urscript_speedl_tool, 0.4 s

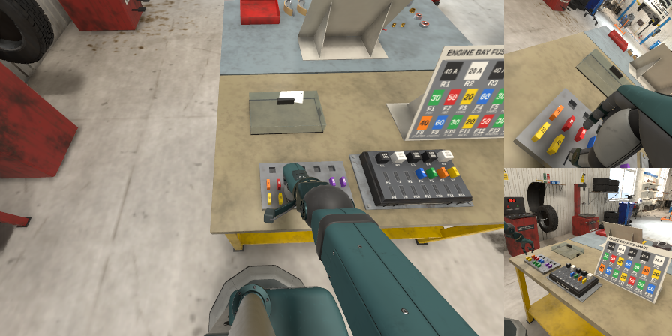R 98 511 202, 0 100 0, -3 0 100, 20, tips 15 22 124, 15 71 126, 6 43 74. Base. Head 88 62. Camera 613, 0 88 47, 100 0 0

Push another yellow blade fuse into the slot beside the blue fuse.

speedl(in_tool([0.000, 0.000, 0.000, 0.00, 0.00, 0.00]), a=5)
rq_move(203)
set_thumb([0.000, 0.000, 0.000])
set_index([0.000, 0.000, 0.000])
set_middle([0.000, 0.000, 0.000])
set_base([-0.033, 0.000, 0.000])
set_head([0.00, 0.00])
